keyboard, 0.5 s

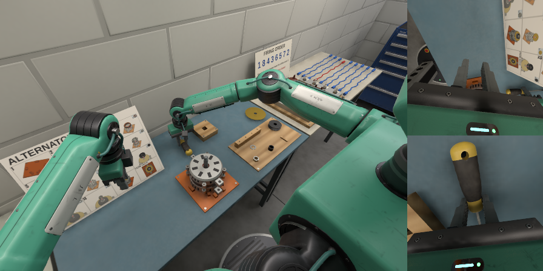R -100 696 641, 0 100 -1, -89 0 -46, 26. L -227 485 293, 0 100 0, -28 0 96, 24. Base. Camera 700, 1 71 70, 100 -1 0

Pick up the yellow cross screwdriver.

R> d10 r39 s2 e2 x25 L> d8 r14 w4 e14 z3
